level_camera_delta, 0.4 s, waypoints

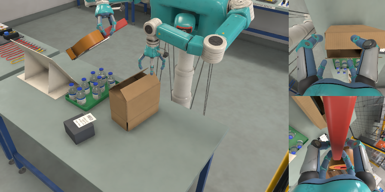R -163 481 1094, 17 84 -52, -50 -38 -78, 27, tips 0 -20 122, 20 0 122, 0 20 123, -21 0 122. L 45 664 1099, 0 100 1, -1 1 -100, 90, tips 0 52 123, 52 0 123, 0 -51 123, -52 0 123. Base. Camera 969, 1 61 79, 100 -1 0

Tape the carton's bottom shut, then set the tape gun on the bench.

R495501436495535434485t500526485i462503472m498458459r541503461 L499505505500499500501t500500500i501500500m500500500r500500500 B500500500
